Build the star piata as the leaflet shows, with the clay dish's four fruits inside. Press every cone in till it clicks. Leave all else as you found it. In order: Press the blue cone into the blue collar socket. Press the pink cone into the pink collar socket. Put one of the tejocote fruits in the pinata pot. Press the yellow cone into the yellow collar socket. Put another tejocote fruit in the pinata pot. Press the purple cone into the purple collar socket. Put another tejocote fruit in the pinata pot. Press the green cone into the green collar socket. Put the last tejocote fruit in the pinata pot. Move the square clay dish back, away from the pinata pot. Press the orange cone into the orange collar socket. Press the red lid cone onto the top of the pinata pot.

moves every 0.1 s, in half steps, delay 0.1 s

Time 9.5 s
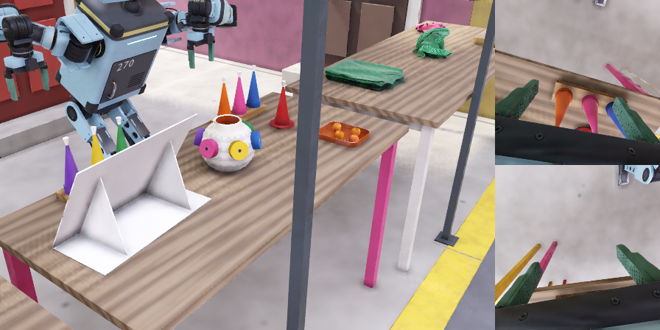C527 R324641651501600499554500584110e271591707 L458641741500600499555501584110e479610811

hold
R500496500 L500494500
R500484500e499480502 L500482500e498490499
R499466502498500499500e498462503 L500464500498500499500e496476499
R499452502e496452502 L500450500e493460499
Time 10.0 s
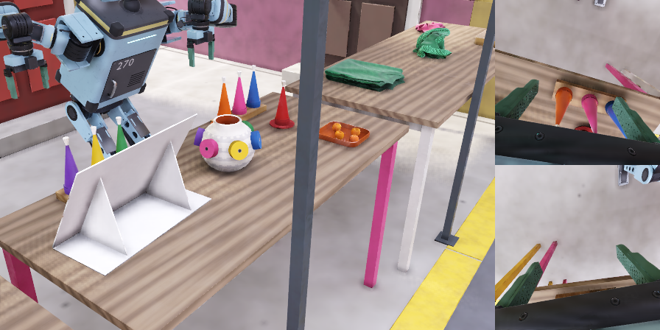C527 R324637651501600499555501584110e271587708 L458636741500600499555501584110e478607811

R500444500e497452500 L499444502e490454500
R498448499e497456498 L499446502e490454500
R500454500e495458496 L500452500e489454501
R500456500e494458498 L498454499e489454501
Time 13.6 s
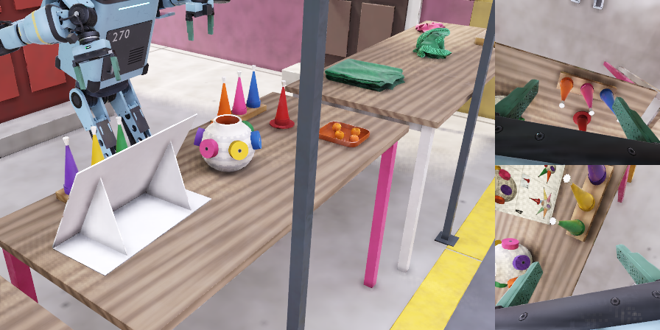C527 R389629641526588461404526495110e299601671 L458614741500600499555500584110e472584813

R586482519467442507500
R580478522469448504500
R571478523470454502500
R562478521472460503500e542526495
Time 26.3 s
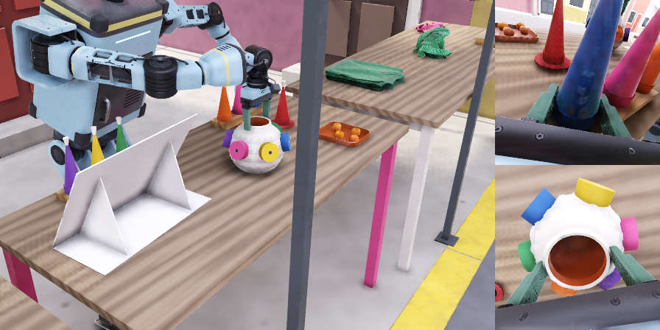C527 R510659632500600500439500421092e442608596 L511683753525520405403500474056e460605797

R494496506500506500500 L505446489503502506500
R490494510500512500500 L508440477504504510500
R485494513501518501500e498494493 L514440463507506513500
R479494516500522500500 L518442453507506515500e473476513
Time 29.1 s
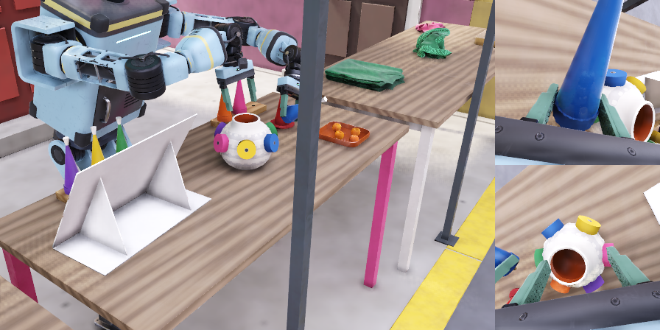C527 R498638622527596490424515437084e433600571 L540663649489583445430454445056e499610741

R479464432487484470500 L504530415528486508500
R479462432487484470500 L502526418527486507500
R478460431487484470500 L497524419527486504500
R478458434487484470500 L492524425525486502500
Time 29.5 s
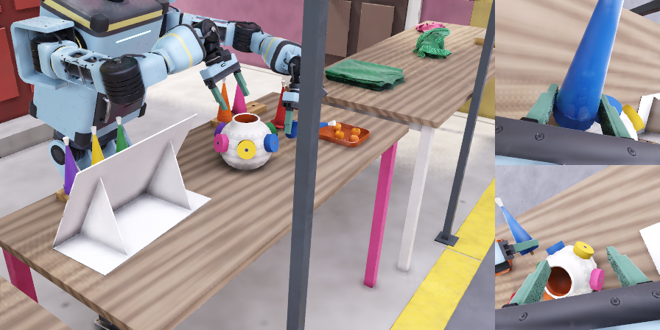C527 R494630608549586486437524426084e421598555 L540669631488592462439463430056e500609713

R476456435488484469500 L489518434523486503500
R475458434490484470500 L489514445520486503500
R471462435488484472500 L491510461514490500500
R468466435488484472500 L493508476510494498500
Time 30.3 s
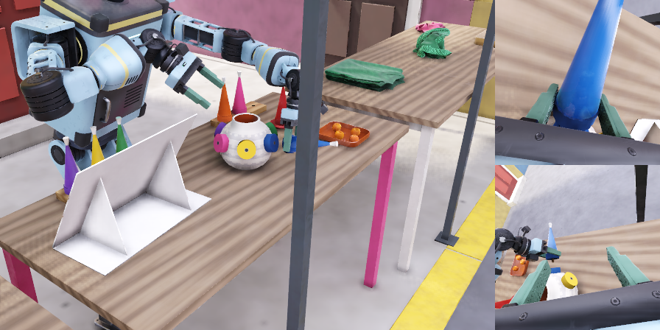C527 R478617580583555490468530410084e380600531 L538673617490597476448475419056e492609687

R444500443494488477500
R443500444494488477500
R443500447495488476500
R440498450495490476500
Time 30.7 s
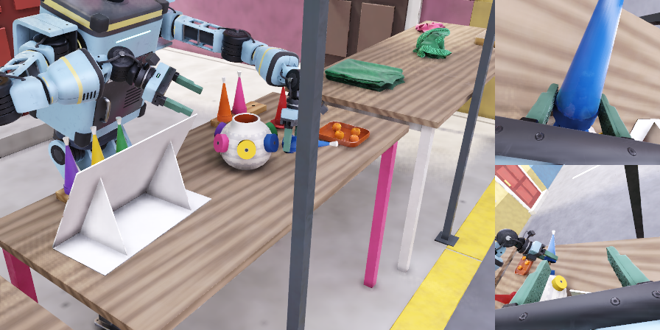C527 R468617569591542495480530407084e358602529 L538673617490597476448475419056e492609687

R437498453494490477500
R434498458494488480500
R429500461496488485500
R426504467496488487500
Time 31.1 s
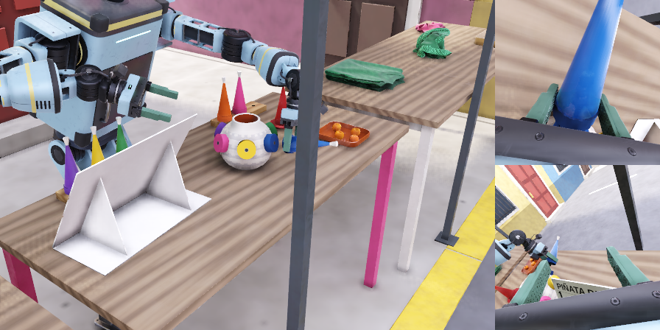C527 R452616558597526501494528404084e324595538 L538673617490597476448475419056e492609687

R426510473496490490500
R426518478496490493500
R429528484496492493500
R432538487497494494500
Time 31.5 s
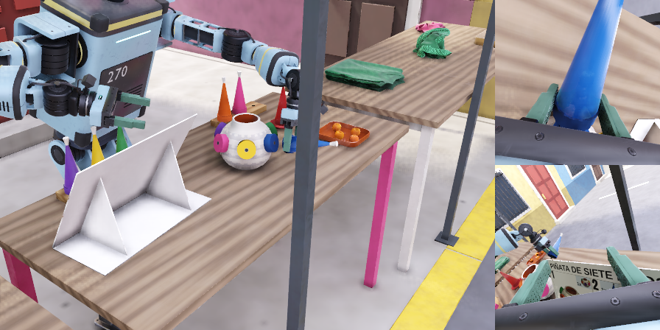C527 R435620553598520507502524403084e306593550 L538673618490597476448475419056e492609687

R442542491499494496500e453524546
R450542494499496496500e467516537
R467532496 L500500500
R482520499500500497500
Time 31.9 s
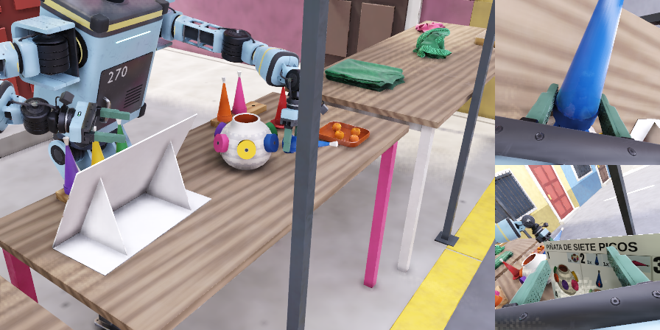C527 R424628551598517510506523403084e298597558 L538673617490597476448475419056e492609688

R492510500
hold
hold
hold
hold
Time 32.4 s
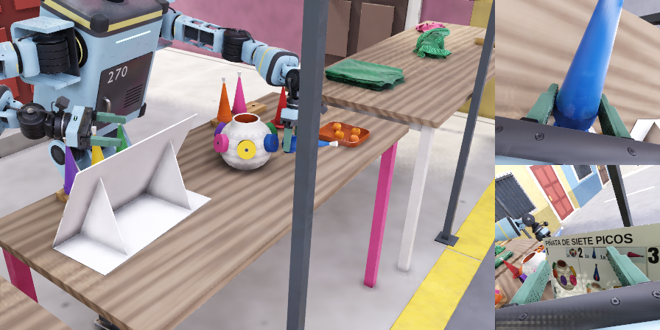C527 R423630551598516510506523403084e297598559 L538673617490597476448475419056e492609688

hold
R500502497
hold
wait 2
L494498503
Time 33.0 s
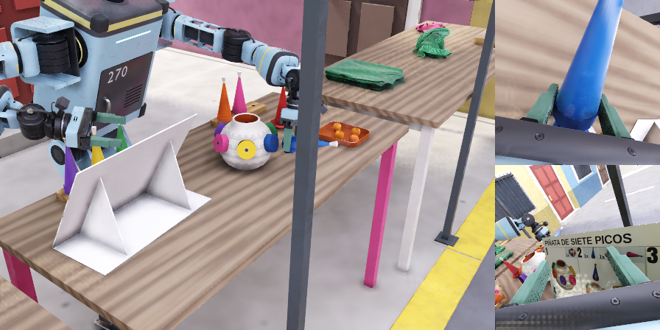C527 R423630551598516510506523403084e297598559 L538673617490597476448475419056e492609688

L487498504501500501500
L483498509
L478500512
L478502512499500501500
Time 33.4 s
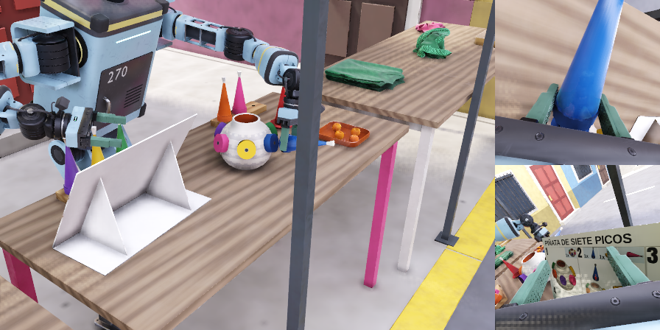C527 R423630551598516510506523403084e297598559 L535673619490597477448475419056e494609691

L480502509
L483504509
L483504509
L482504510
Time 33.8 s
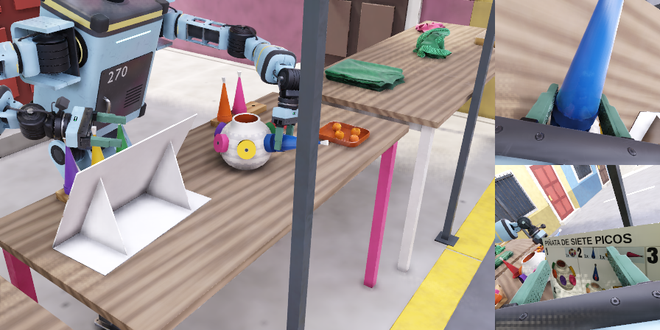C527 R423630551598516510506523403084e297598559 L530674621489597476448474419056e497609700

L482502510
L486502509
L489502506
hold
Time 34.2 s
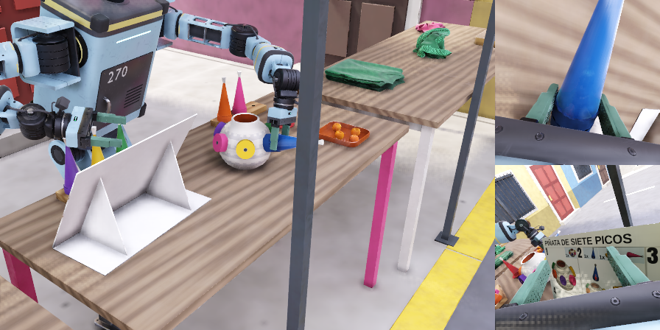C527 R423630551598516510506523403084e297598559 L527674622490596476448474419056e498609703

hold
L499502501
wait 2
L500500500501500501524
hold
L503500500
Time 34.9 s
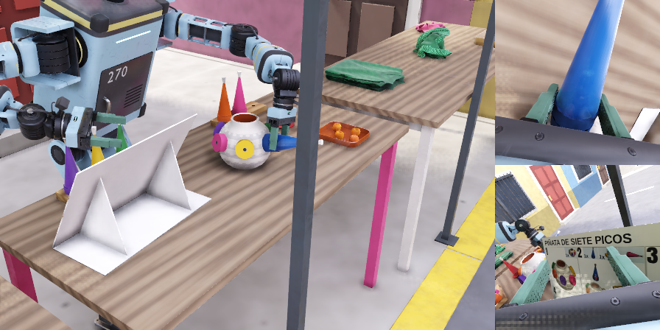C527 R423630551598516510506523403084e297598559 L527674622489597476448474419066e498609703

L503498500
L501488501
L504476504
L510456513499500499500
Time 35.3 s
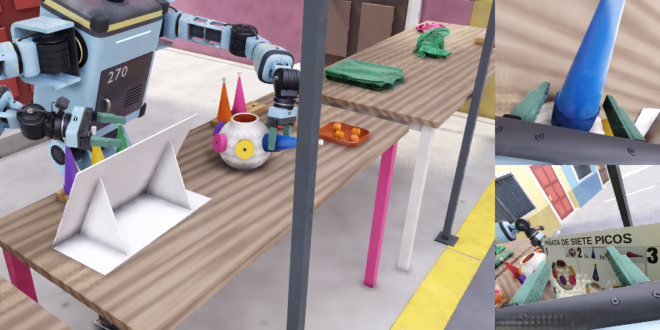C527 R423630551598516510506523403084e297598559 L527673623489597477448474419080e499607703

L513442521496500499504
L510442538489502497500e516466563
L506454554483504495500
L502470569477504492500
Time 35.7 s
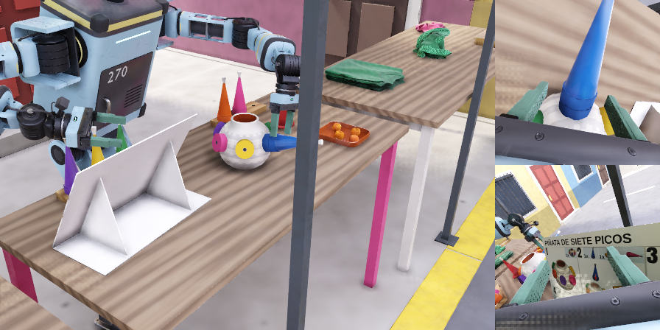C527 R423630550598516510506523403084e297598559 L530661629491595471446471421084e502601717

L497486578473506490500
L491494584470506491500
L488496584472506489500
L486494586472504486500
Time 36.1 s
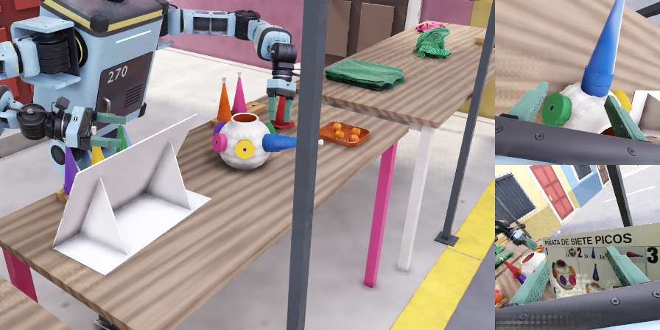C527 R423630551598516510506523403084e297598559 L529658643496589455442461428084e501603738

L481492585473502485500
L479490588473500482500
L474490589473500479500
L472488592476496476500
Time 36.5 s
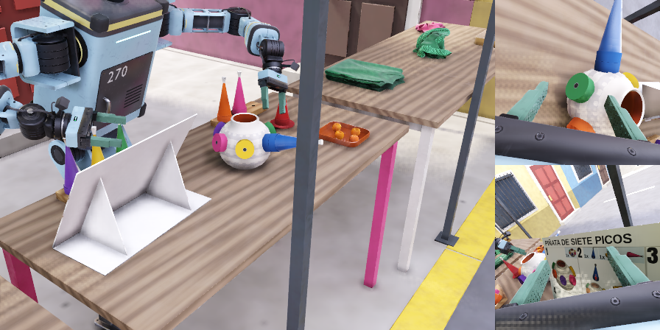C527 R423630551598516510506523403084e297598559 L524656665507577436434455439084e487605773

L469486595478494473500
L466482595480494472500
L463480595483492472500
L463474590486492475500
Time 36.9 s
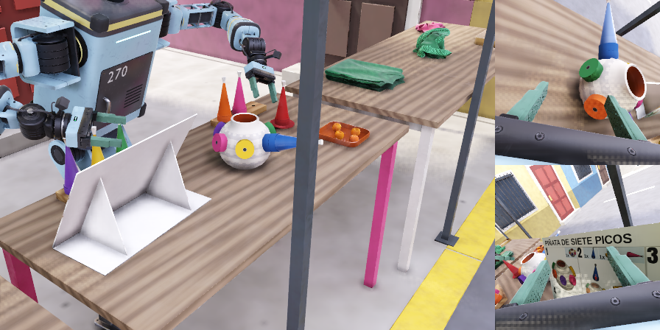C527 R423630551598516510506523403084e297598559 L517653685525562426428460443084e465600794

L462468585490492476500
L464466583494490477500e389468548
L467470580498490479500e390468538
L471476575501490479500
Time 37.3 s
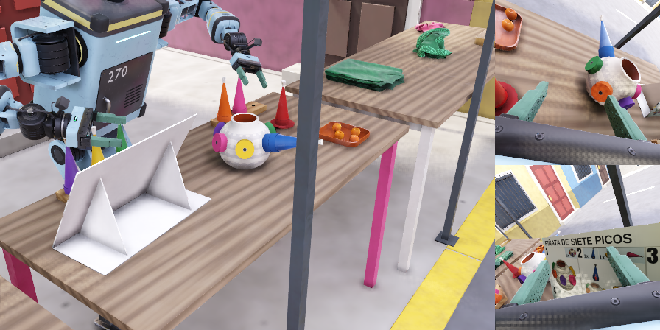C527 R423630551598516510506523403084e297598559 L509646704541551425426470439084e441592805

L474484575503488477500
L480498567504488479500
R500500500 L485512561503490480500e462446496
L491526558501494479500e496434490
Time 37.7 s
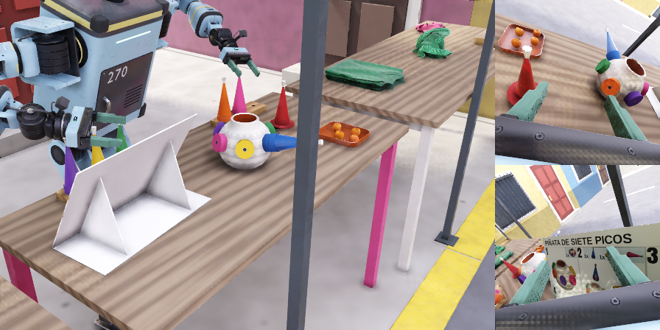C527 R423630551598516510506523403084e297598559 L504644718554546429428482433084e426586807

L492542560500498477500
L488554553497504480500
L479560547494510483500
L472562540493516485500
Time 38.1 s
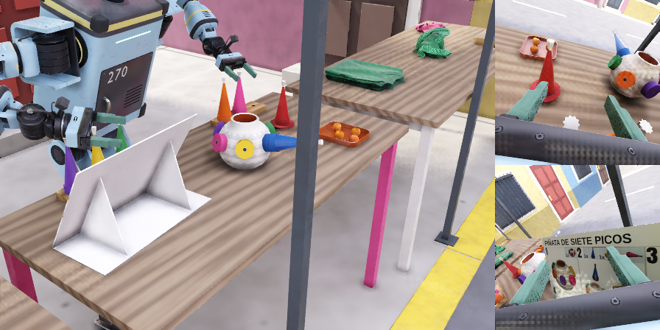C527 R423630551598516510506523403084e297598559 L501654732562535430426495433084e430578805

L467562537491520486500
L467558534491520489500
L471550533491518492500
L479538527494514494500
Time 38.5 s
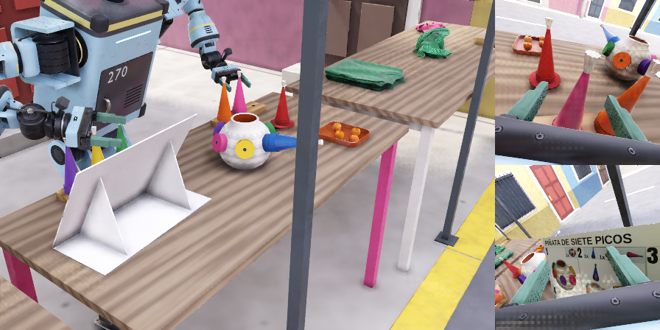C527 R423630551598516510506523403084e297598559 L494666740554525420417499444084e440584805

L488524519497508494500
L496512510
hold
L500500500500500500500
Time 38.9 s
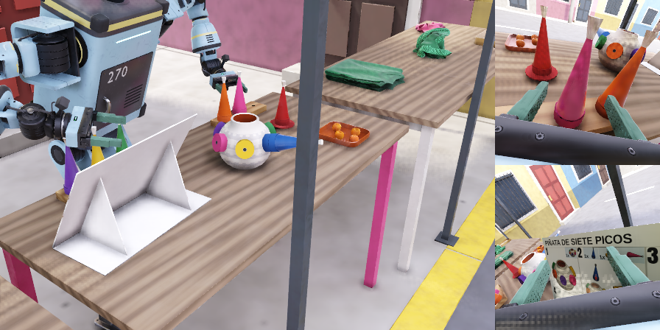C527 R423630551598516510506523403084e297598559 L492671743551522417415500448084e443586804

hold
L500500500500500500496
R496500499 L504506496
R484500496500498500500 L508514489
R466502489503498500500 L514528480499500501500
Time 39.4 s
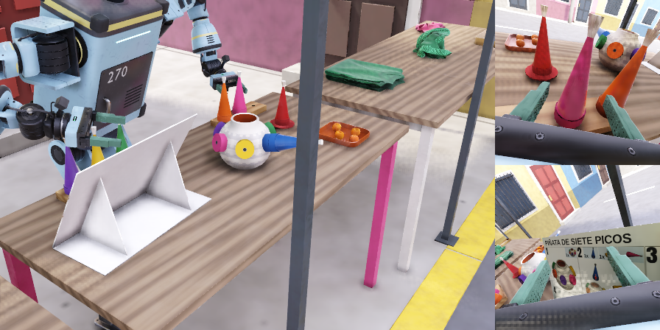C527 R422630550598516510506523403084e297598559 L493672743551521417415500448080e443587804

R447502482503496500500 L519542471499500501494
R428502477503494500500 L521550467
R415502473503494500500 L517550471
R413500474503496500500 L511542480
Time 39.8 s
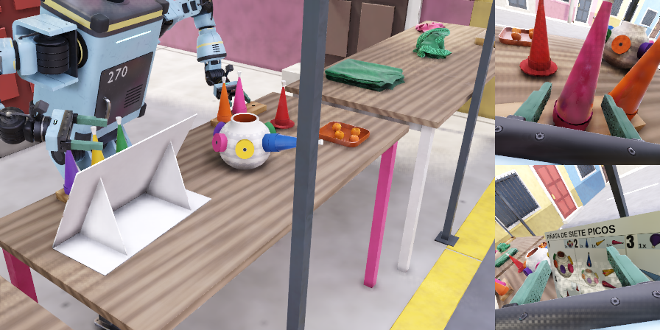C527 R409630546598516514509525404084e292592566 L497681737551521416414499448074e451595802

R423498478503496500500 L505530489500500500470
R440498484503496500500 L503518494
R462500491 L501508499
R480500495
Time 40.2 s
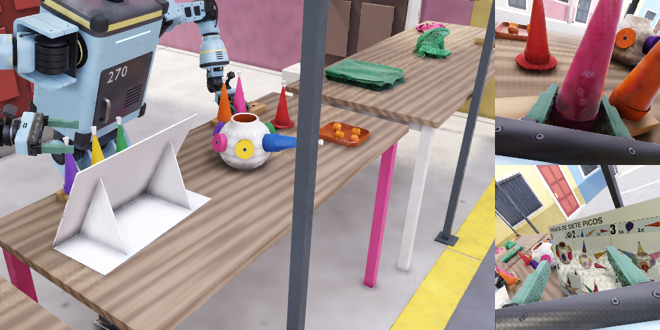C527 R394630542597516516512527404084e287586575 L498686734551520416414500448057e456601799

hold
L500502500
L500496500
L501482499
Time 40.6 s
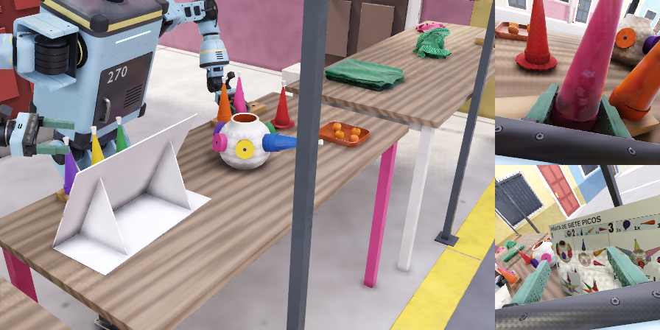C527 R393630542597516517512527404084e287586576 L498686734551521416414499448056e456601800

L503462497501500499500
L507454490504502499500
L517452480506502497500e466472515
L531460466511504494500
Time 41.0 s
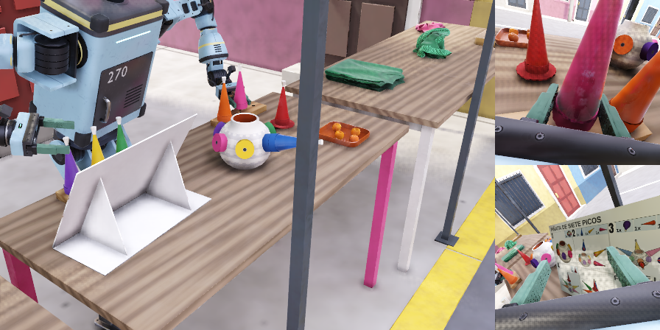C527 R393630542597516517512527404084e287586577 L500677732550523417414502449056e450595802

L542470451518506493500
L550478443521508493500
L553482437523508491500
L549482436523510491500
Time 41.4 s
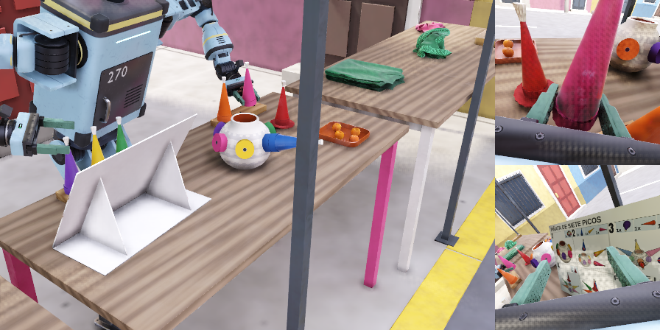C527 R393630542597516517512527404084e287586576 L510672720547532418412514455056e451595802

L540480433521510493500
L529482430523512494500
L516482429523514494500
L503482428524514495500
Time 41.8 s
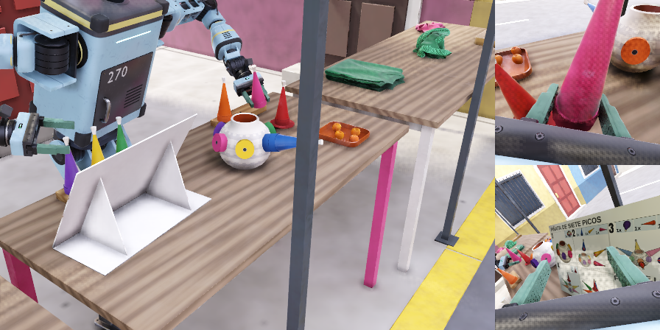C527 R393630542597516517512527404084e287586576 L516668705542544420409525466056e457598799

L489482425524516495500
L474484430524520495500
L462484433523522497500
L452486434523524497500
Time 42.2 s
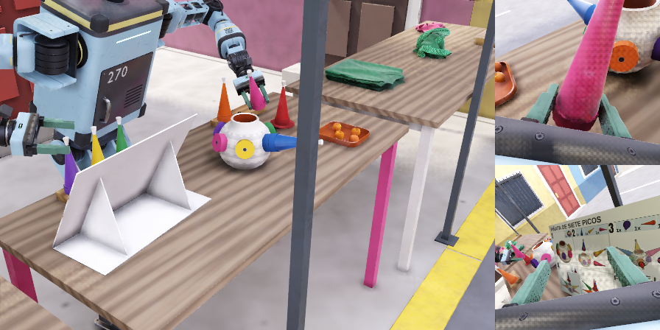C527 R393630542597516517512527404084e287586576 L513664691533555424407532482056e462601796

L444488437524524495500
L438488440523526497500
L434486442523528500500
L431484442521528498500
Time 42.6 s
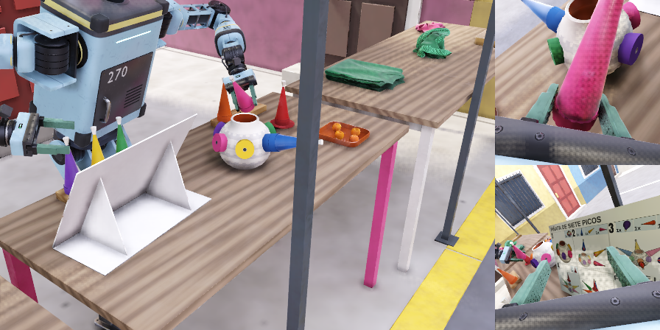C527 R393630542597516517512527404084e287586576 L499661676519569430407535509056e473605788

L430482443520526497500
L433482443520526497500
L436484443521526495500
L437486441520526494500e562510407
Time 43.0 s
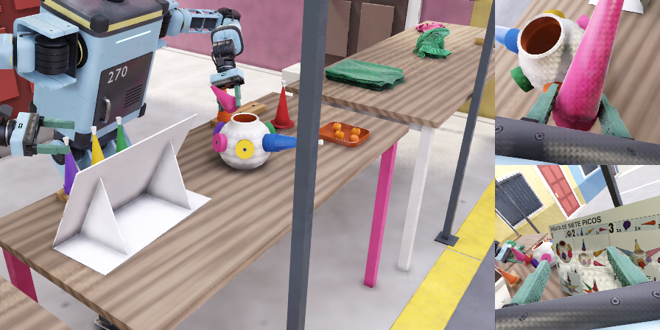C527 R393630542597516517512527404084e287586576 L484658664508579439412534533056e485610774

L440492441520524494500e561504397
L445500439520524491500
L450508434520522491500
L457514433518520490500
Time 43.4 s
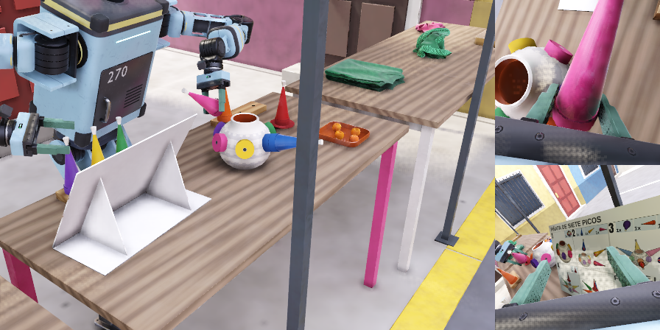C527 R393630542597516517512527404084e287586576 L472657650503587451421532553056e497612750

L464520431517518488500
L471524427517518488500e515502372
L478528425517518488500e505496377
L485532427517516488500
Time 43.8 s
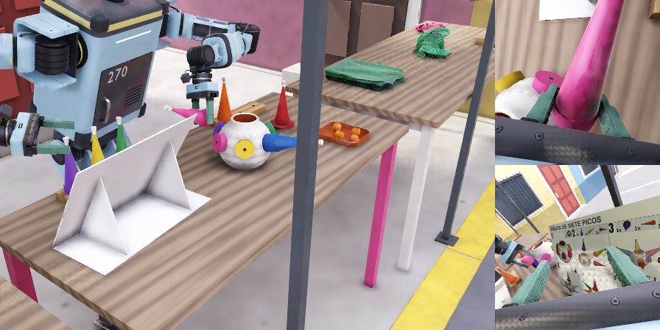C527 R393630542597516517512527404084e287586576 L466662637504592461431531565056e500613729

L492534428517516488500
L498534436517514488500
L502530443515514490500
L504522456510510493500
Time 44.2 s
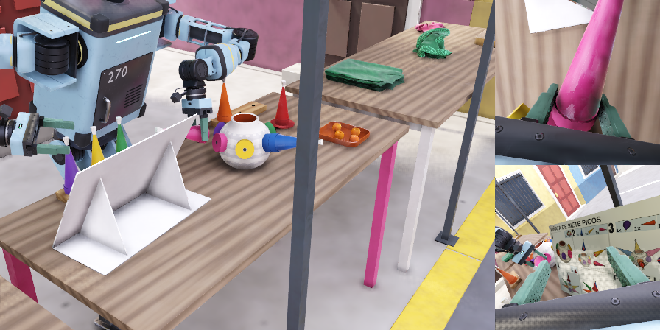C527 R393630542597516517512527404084e287586577 L465669622508596473441527577056e498613706

L504516473506506494500
L501510487
L501502496501502499500
hold
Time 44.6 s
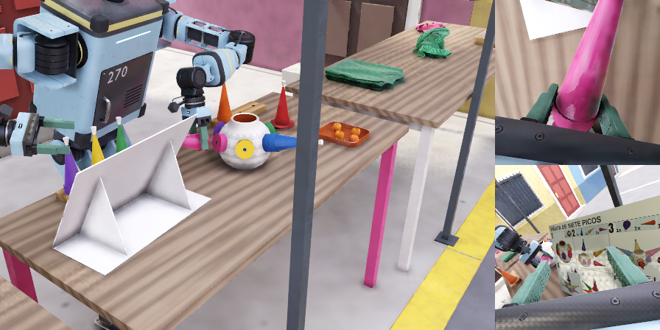C527 R393630542597516517512527404084e287586577 L465672617510597476446525580056e496613698

L500500500500500500500
hold
R506498503499498501500
R514494505499498504500
R534486511499496507500
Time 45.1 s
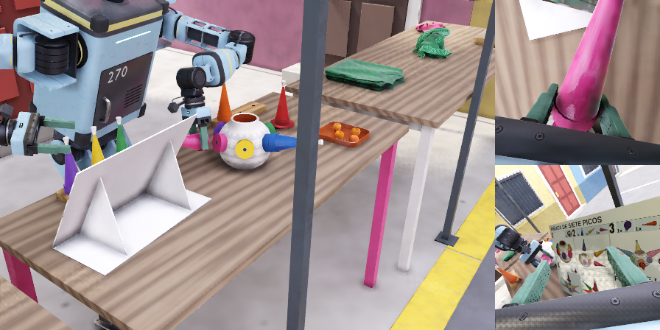C527 R394629542597518517512526404084e287585576 L465672617510597477446525580056e496613697

R555476518496494510500
R572468523493492513500
R581462529493490516500
R582462530493490516500
